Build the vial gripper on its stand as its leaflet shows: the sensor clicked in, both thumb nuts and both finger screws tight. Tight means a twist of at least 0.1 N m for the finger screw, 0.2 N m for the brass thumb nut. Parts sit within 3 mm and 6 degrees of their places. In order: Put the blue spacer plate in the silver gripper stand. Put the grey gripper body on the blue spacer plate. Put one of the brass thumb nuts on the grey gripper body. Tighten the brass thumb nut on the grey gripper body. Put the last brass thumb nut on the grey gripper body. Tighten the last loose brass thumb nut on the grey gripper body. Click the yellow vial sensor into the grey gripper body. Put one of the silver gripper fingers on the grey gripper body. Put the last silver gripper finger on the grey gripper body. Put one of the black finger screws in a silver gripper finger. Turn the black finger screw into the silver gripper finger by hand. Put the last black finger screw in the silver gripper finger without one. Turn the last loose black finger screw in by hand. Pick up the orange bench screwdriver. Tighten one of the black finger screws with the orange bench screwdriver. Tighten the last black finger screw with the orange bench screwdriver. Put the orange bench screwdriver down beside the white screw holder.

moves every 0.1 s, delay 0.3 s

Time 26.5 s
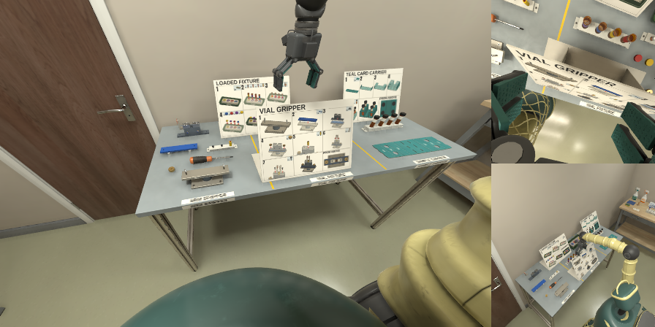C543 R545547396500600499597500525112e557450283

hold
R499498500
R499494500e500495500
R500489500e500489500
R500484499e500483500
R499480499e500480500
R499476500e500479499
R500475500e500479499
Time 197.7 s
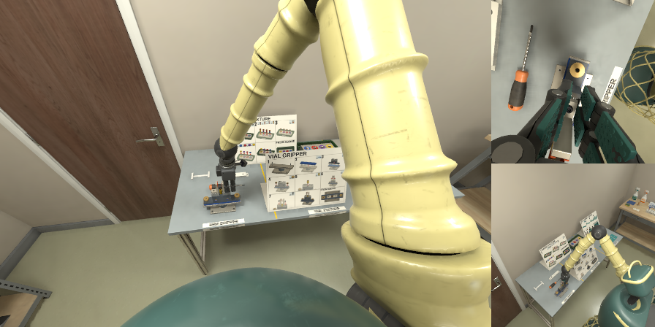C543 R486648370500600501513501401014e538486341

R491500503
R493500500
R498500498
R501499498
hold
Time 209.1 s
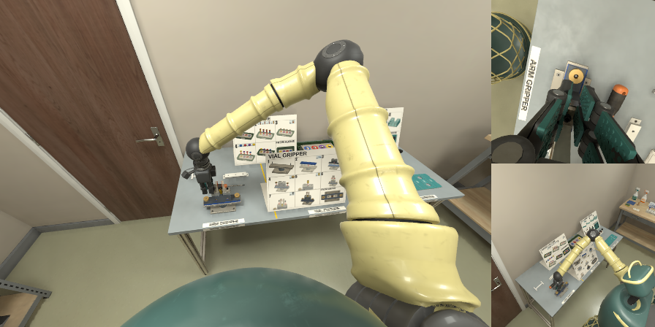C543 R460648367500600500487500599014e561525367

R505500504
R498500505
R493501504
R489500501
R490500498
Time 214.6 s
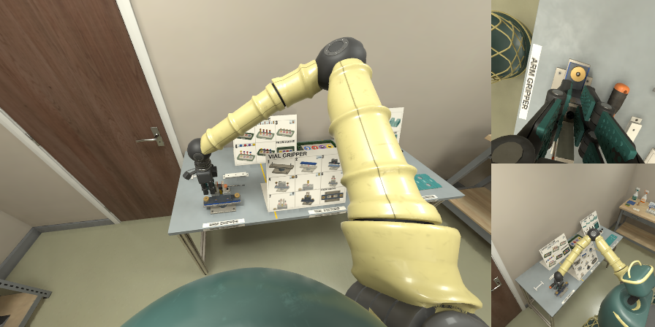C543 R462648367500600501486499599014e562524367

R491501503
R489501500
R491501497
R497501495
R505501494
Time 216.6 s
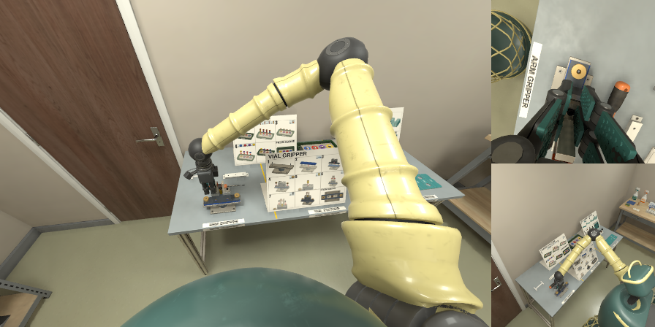C543 R463648367500600501486499599014e563524367

R488500500e490504502
R490501497e492501501
R496501495e497500500
R504500495
R509499497
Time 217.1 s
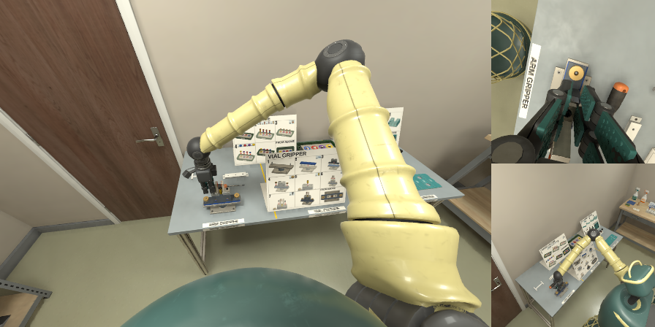C543 R461648368500600500487500599014e561525368

R508500500
R505500502
R502499502
hold
hold
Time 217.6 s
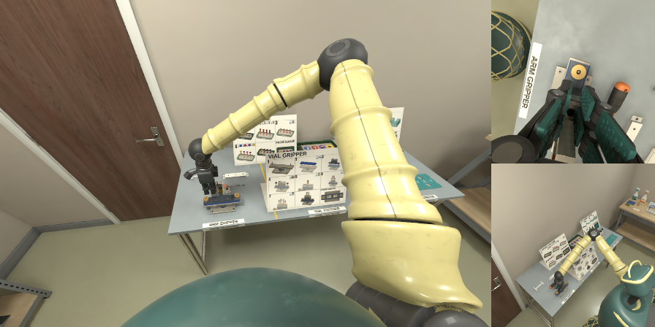C543 R462649367499600501486499599014e563524367

R499500500
R499500500
R499500502
R497500504
R494500502
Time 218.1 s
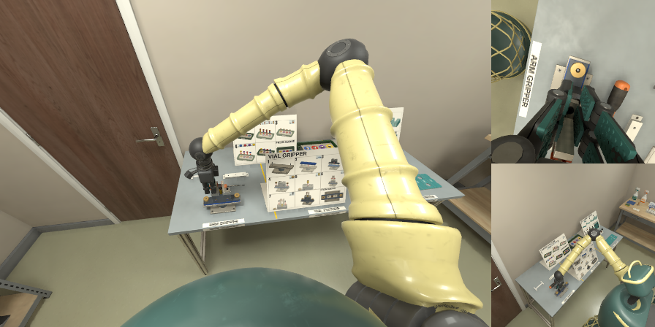C543 R462648368500600500486500599014e563524367

R490500500
R493500497
R499500495
R506500495e506499499
R511499498e511502500
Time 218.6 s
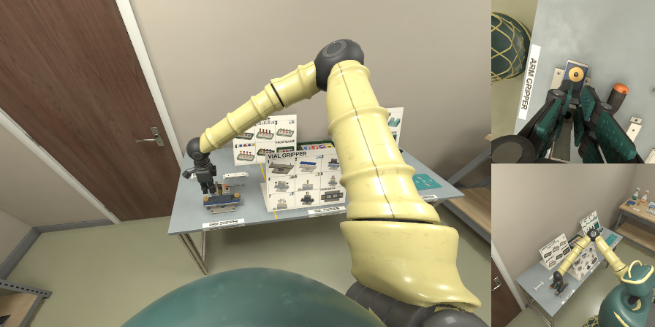C543 R460649368500600500487500599014e561525367

R511499502e510501500
R507499504e505501500
R498500505
R492501504
R490500501
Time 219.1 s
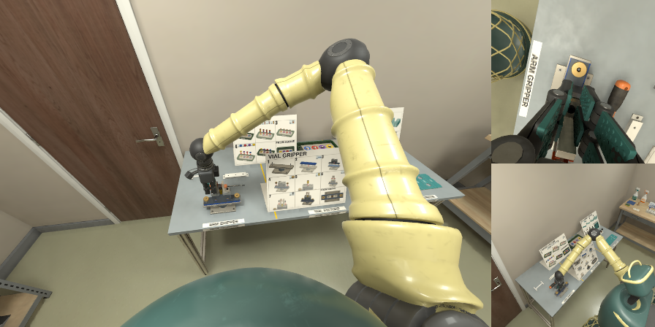C543 R463648367499600501486499599014e564524367

R490501498
R495501496
R502500494
R509499496
R511500500e511501500
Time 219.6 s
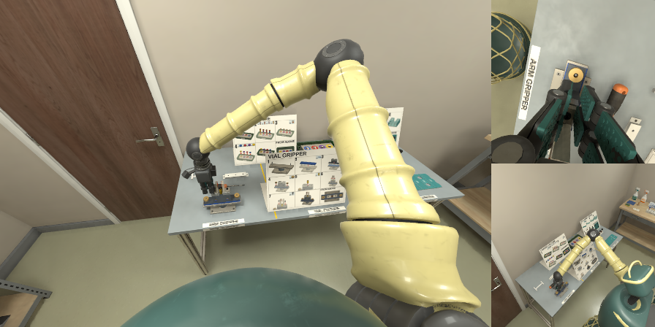C543 R460649367500600500486500599014e561525367

R508500503e509504501
R503501505
R496500505
R491500503
R489500500
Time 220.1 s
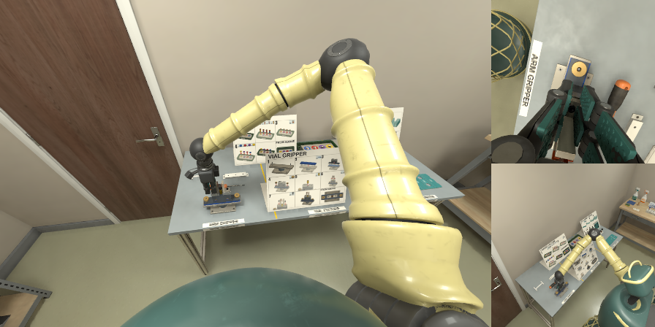C543 R463648368499600500486499599014e564524367

R491500497
R498500495
R505501494
R510500498e509499499
R511500501e511502500
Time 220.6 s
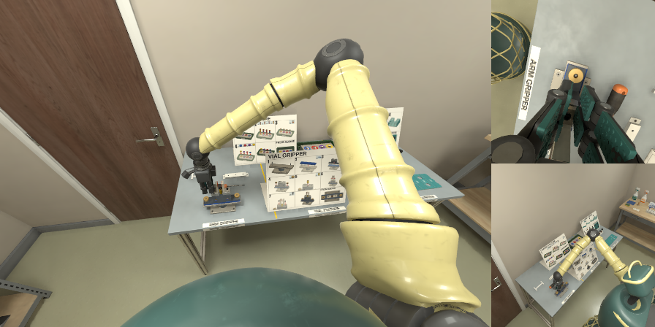C543 R460648367500600500486500599014e561524367

R506500504e508503501
R500500506e501503501
R494500504e494503501
R489501501e489501501
R489501498e489500501
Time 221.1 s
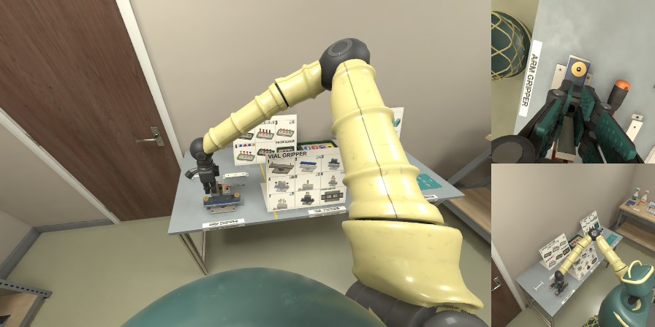C543 R463648368499600500486500599014e564524367

R493500496e494499500
R501500495e500498499
R508500496e507498499
R511500500e510499499
R510500502e510501500
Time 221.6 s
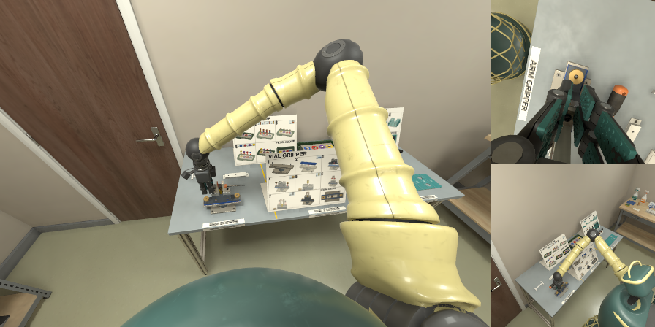C543 R460649367500600500486500599014e561524367

R504500504
R497500506
R492500504
R489500500
R491500497
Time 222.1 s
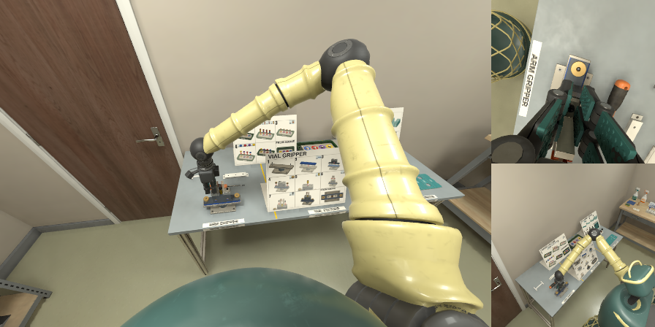C543 R463648368499600500486499599014e564525367

R496500495
R504500495
R509500497
R506500500e506502500
R501500502e503504501
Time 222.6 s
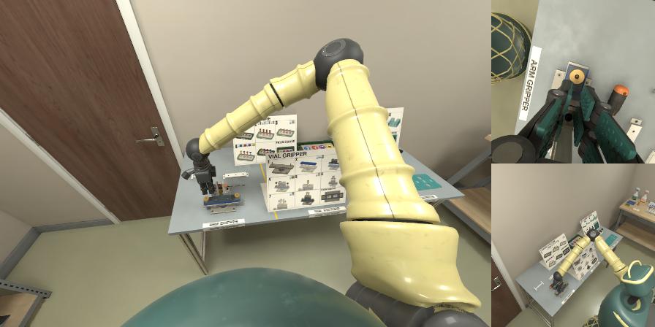C543 R460649367500600500486500599014e561524367

R498500502e500503501
Re499501501
hold
hold
R500500500500500500508
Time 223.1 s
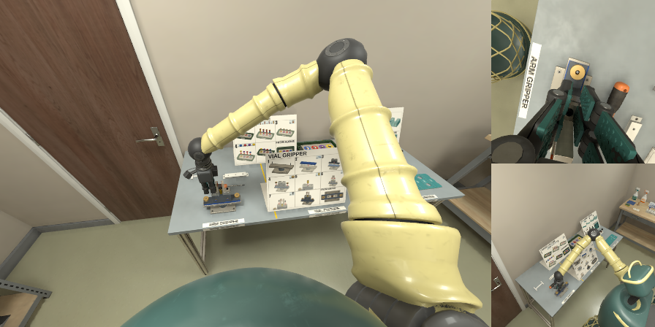C543 R462648367500600500486500599014e562524367

hold
hold
hold
R500498500
R500489500
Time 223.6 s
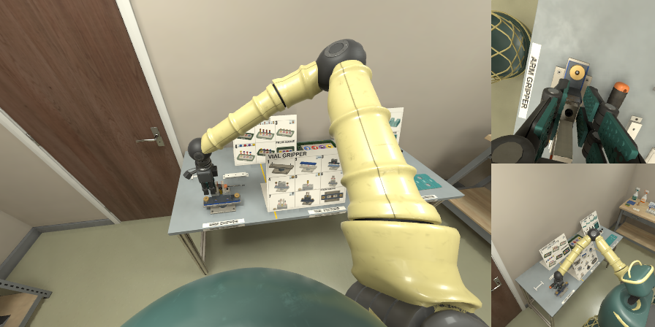C543 R462649368500600500486500599022e562525367

R500477499500500500540
R500465499500500500540e511485492
R500459502500500500540e513484491
R500471521500500500534e510492495
R501490541e506507503
R501507551e501519509
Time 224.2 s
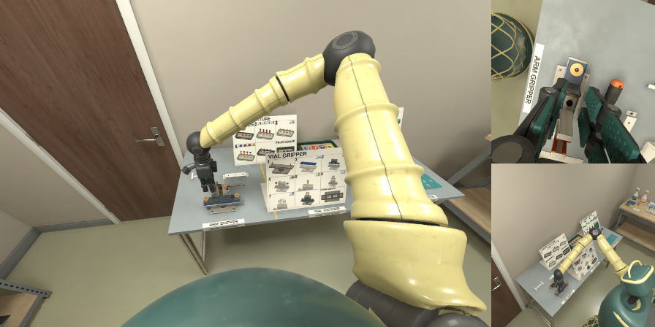C543 R462640367500600500486500599036e565520365

R501517550e496522510
R500531538e492526511
R500541526e489528512
R500545517e488527511
R500543511e489524509
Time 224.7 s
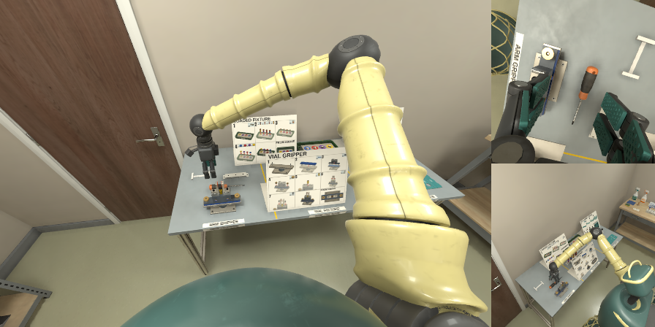C543 R462635387500600500486500599070e568524366

R500536506501500500500e491520507
R500528504e494515505
R499518503e494512504
R500512501
R500505501
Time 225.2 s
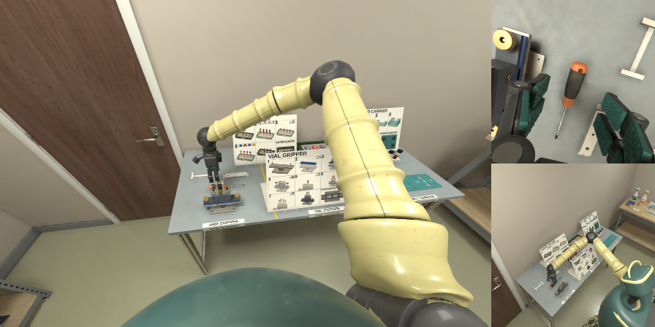C543 R462657396500600500486500599070e563537372

hold
hold
R500510499500500500480
R501520499
R501527499e495515504
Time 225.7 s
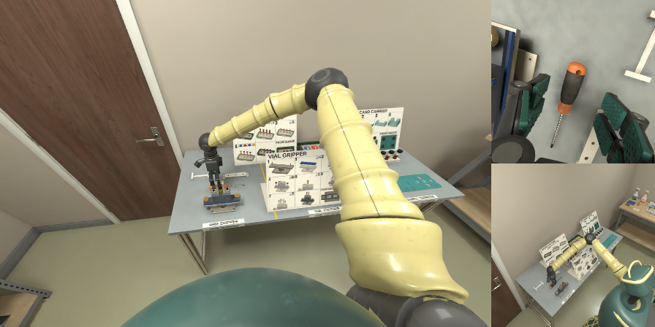C543 R462662398500600500486500599070e561541373

R501527500e495517504
R501526499e493517504
R500523499e494513503
R500516499e496509502
R500511499e498506501
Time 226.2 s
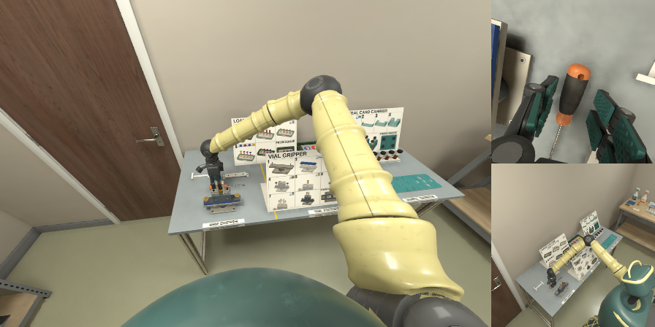C543 R463671397500600500486500599050e559546374

Re499504501
hold
hold
R500500500500501500496
R500500500
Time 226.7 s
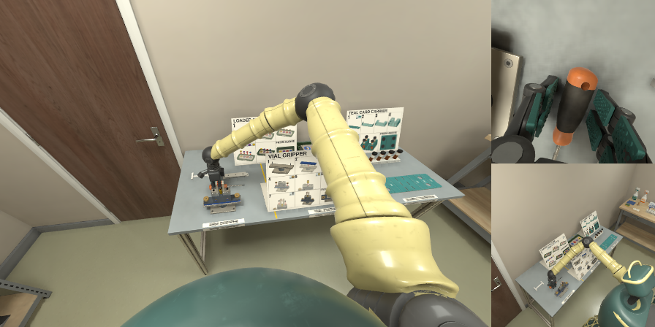C543 R463681397500600500486500599050e557551375

hold
R500500500500500500483
hold
hold
hold
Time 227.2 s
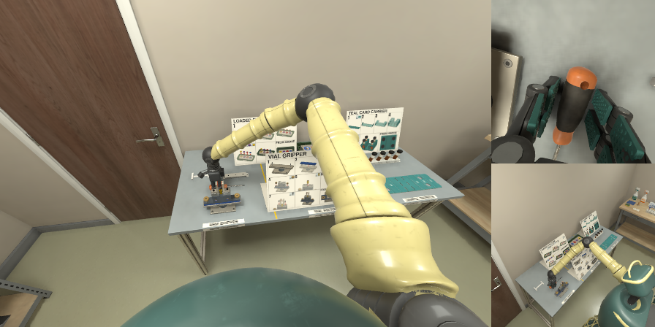C543 R463681397500600500487500599046e557552375

hold
R500500499500500500496
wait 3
R499500500e493491498
Re482479495
Re474472493
Re470470491
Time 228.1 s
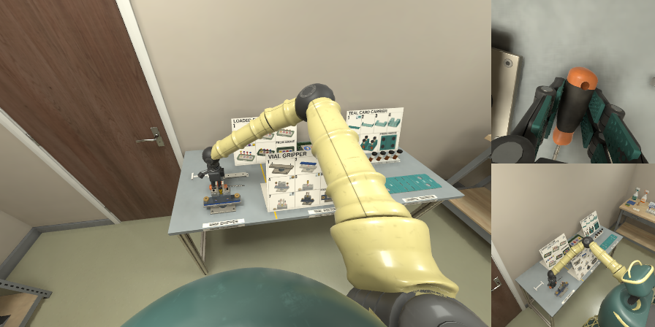C543 R463681397500600500487500599032e557552375

Re468471490
R500499500e468474489
Re467475488
Re468478487
Re469480487
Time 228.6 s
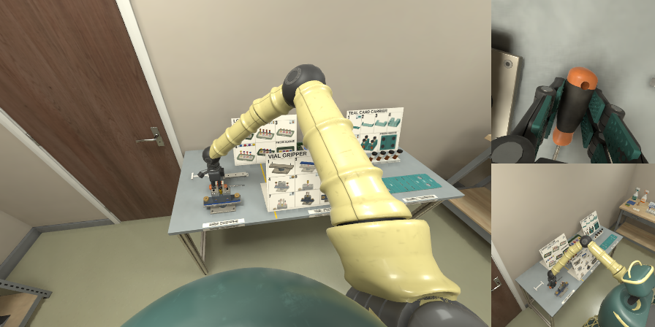C543 R463681397499600500487500599032e544538372

Re474484488
hold
hold
hold
R500489500
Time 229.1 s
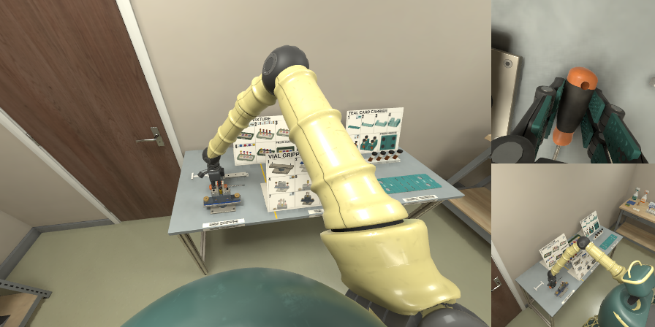C543 R463681397500600500487500599032e529527365

R498477501
R495464505500501505500
R491457509499502510500
R488456514499504514500
R484459519500507518500
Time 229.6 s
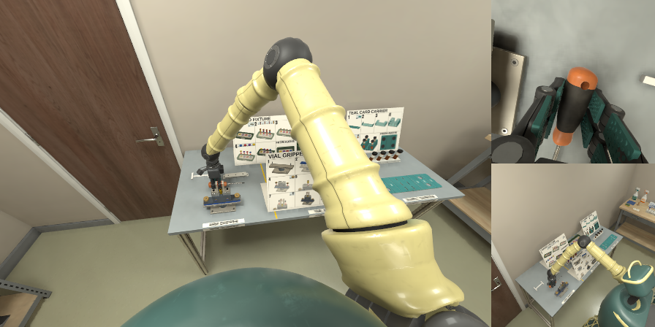C543 R462674398499600500487500599032e529523364

R479463523502513523500
R477466526504517526500
R476467529505520528500
R476469530506521528500
R475473530506520528500
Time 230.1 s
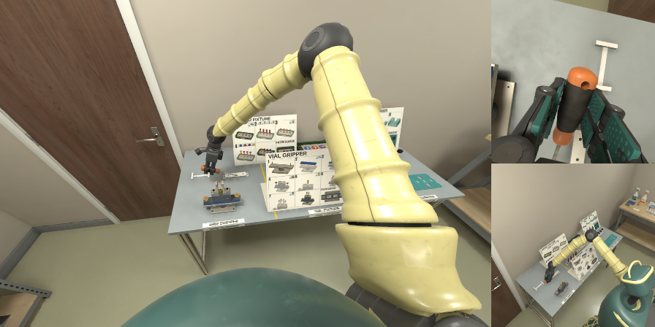C543 R453652407467594504504497600032e549517364

R475477529506520527500
R476484528509518527500
R478490527514517526500
R479498526517516525500
R479502526519516525500
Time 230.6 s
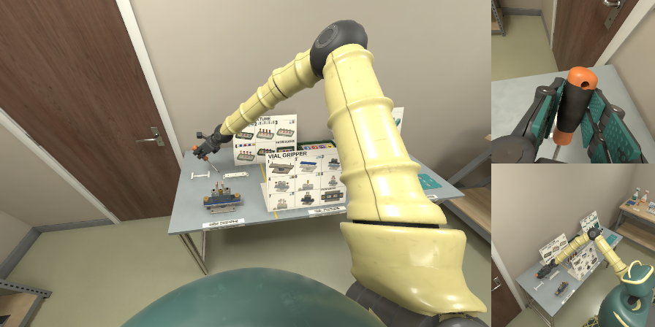C543 R440638423433567532541498591032e556516363

R481505525520517525500
R484507523519516524500
R488508516515513519500
R491508510511509513500
R494508506506505507500
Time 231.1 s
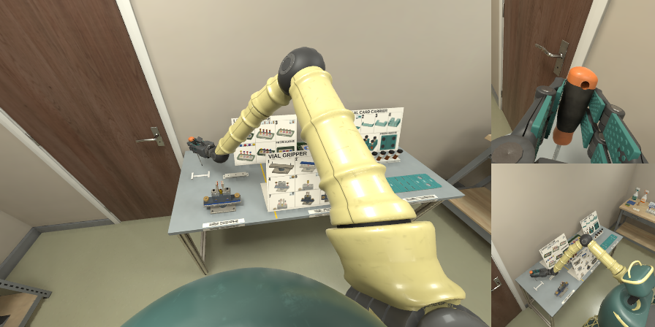C543 R429637438427518566567497574032e539528368

R496511504
R497512502
R499513500
R500511499
R500509499
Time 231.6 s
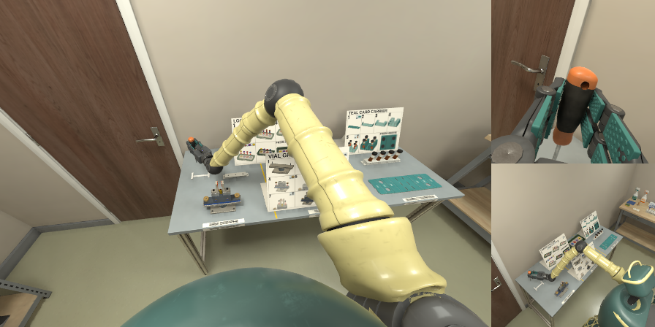C543 R426642443434497575575499566032e532548372

R500505500
hold
hold
hold
R499501500
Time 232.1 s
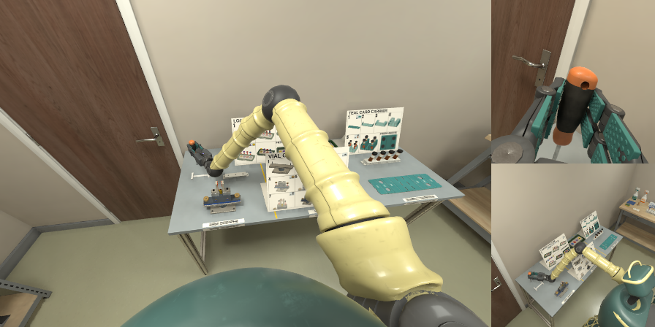C543 R425647443434497575575499566032e530552373

R499501501
R499502501
R499502501
hold
R499502501
R499503501
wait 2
R499503500499500499500
R500504500494500495500
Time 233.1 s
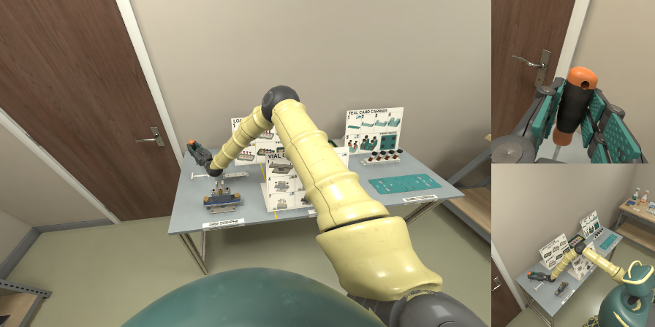C543 R425647444434497575575499566032e530552373

R501504499489500491500
R501504499486500488505
R500505500486500487500
R499506501486500487500
R500506500486501487500
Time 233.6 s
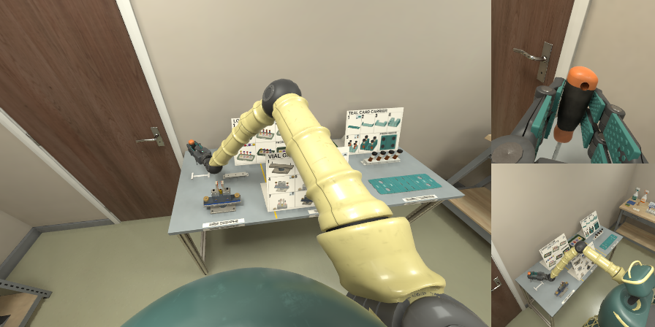C543 R425647444434509575575500566033e530547372

R500506500485501486500
R500507500485500486500
R499507501486500487500
R500507500486501487500
R500508500486501486500
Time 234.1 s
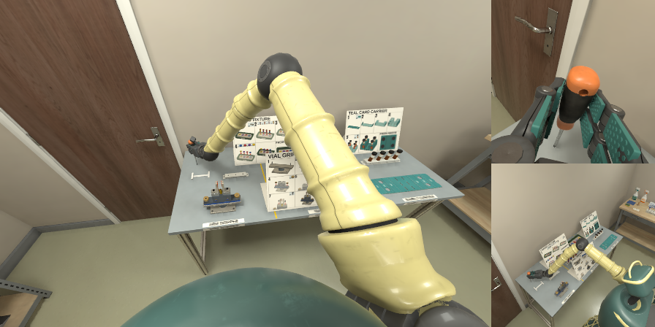C543 R424647444440542568575500566032e525531367

R499507500486501487500
R499507500486500487500
R500507500486500487500
R500507499486501487500
R499507499486501486500
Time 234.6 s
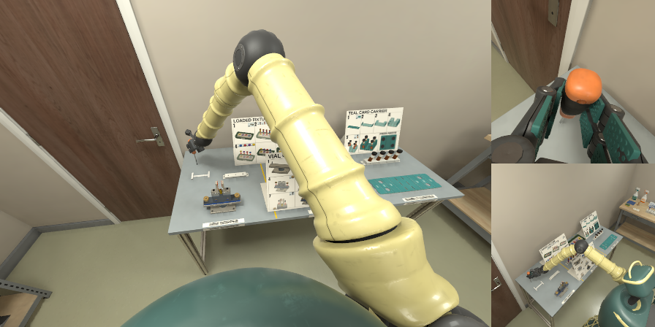C543 R424647445452570554575500566032e511520357

R499507499486500486500
R499507500486500487500
R500508500486501487500
R500509499486501487500
R499509499486500487500
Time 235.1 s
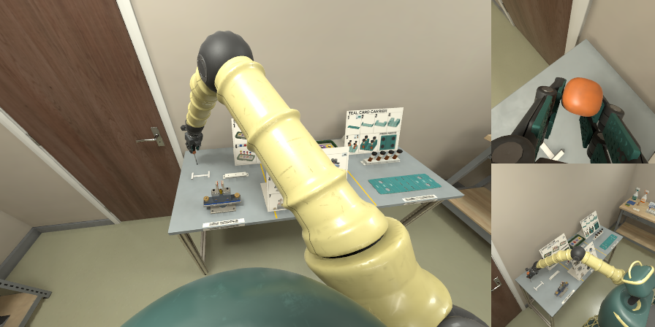C543 R425648445470589533575500566031e494519348

R498508500486500487500
R496509504487500488500
R494510506490500491500
R495511505492500493500
R497512503494500495490
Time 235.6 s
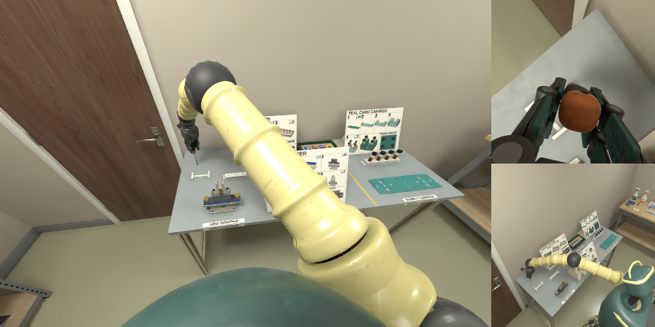C543 R424648445491599511575499566031e484532347

R499512500
R500511499
R500510499
R499510500
hold
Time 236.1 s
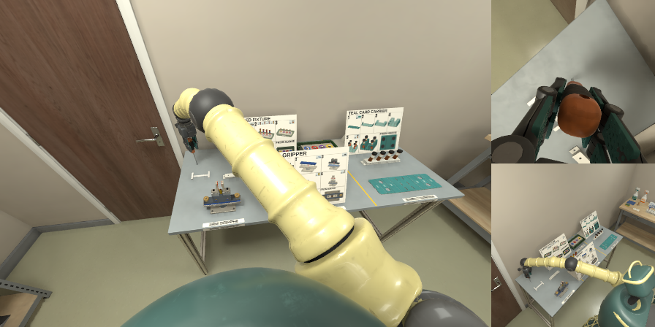C543 R422648447499600502575499566030e482547351

hold
hold
R500494500499499499500e503498502
R501486497498497499500e510489504
R509476487498493500500e519464502
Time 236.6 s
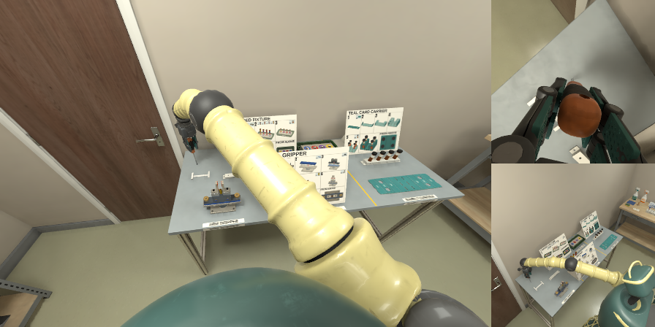C543 R422648447500600502575499566030e481548351

R517471471499488500500e527442498
R521469460499485500500e528433490
R522474454499485500500e524436484
R522478454499485500500
R524479454499485500500
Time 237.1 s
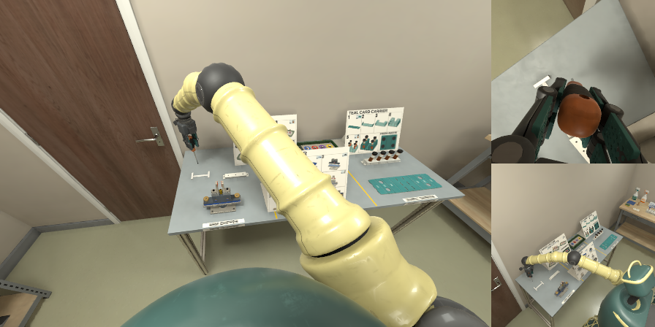C543 R427638439501600500565500576030e489533351

R525478453499485500500
R525478453499486499500
R525478453499486499500
R524479454498485500500
R525479454498485500500
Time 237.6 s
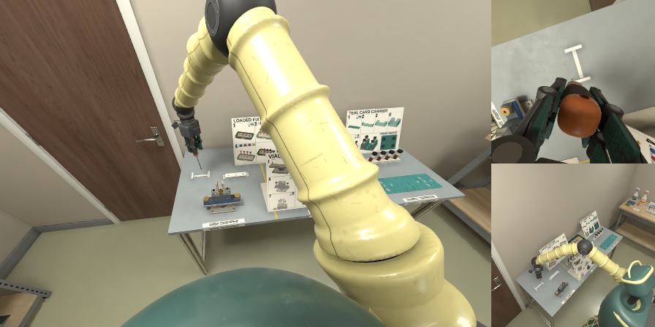C543 R440626414500600500542500591030e501501340

R526479454499486499500
R525478454499486499500
R523479454499485500500
R523481457499485500500
R522485462499485500500
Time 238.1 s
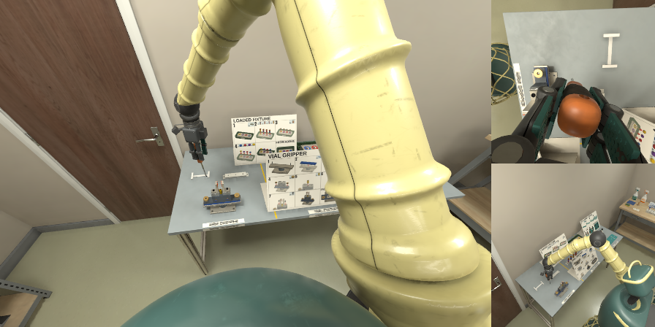C543 R453615389500600500516500599030e515480327

R516494471499490500500
R510504481
R503510491
R500510498
R500506500
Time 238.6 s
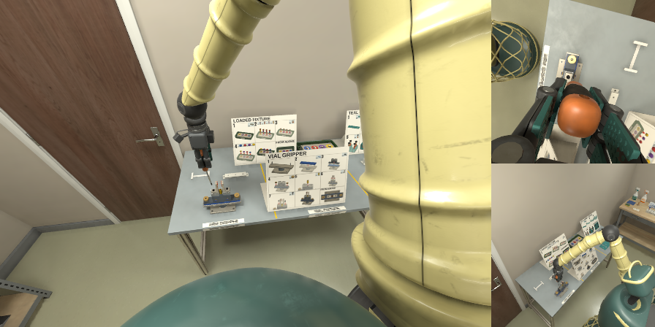C543 R463608370500600500493500600030e530467316

R501502500
hold
hold
hold
R501502500
